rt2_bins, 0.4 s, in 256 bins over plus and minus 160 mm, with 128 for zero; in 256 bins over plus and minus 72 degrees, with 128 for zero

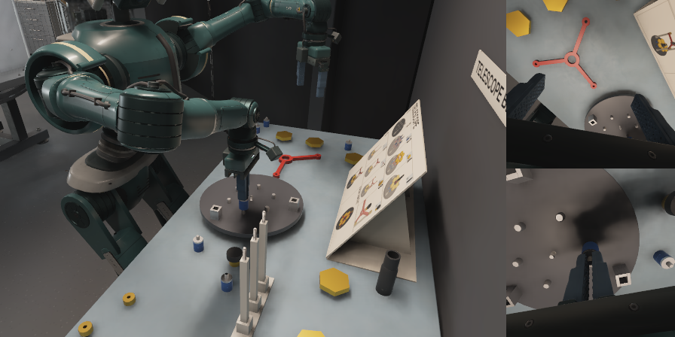R 362 -73 893, 1 -1 -100, 1 -100 1, 6. L 439 281 1069, 0 0 -100, 65 -76 0, 110. Base. Camera 622 -753 1382, -28 82 -50, 94 33 1

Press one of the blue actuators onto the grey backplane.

0 128 128 115 128 127 128 255 128 128 128 128 128 128 0 128 128 128
